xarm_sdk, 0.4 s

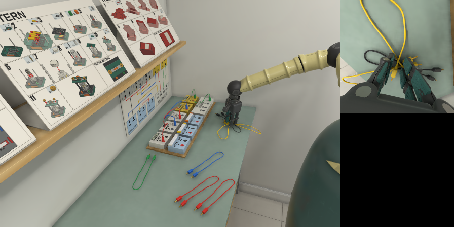R 763 -405 857, 12 -10 -99, 96 -26 14, 26. Base. Camera 14 616 1647, 69 -52 -51, -63 -77 -6
arm.set_servo_cartesian([763.1, -405.3, 857.2, 172.0, 4.0, 74.3])
arm.set_gripper_position(195)
base.move(0.0, 0.0, 0.0)

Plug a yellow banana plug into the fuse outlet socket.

arm.set_servo_cartesian([764.3, -406.5, 852.0, 171.9, 4.0, 74.3])
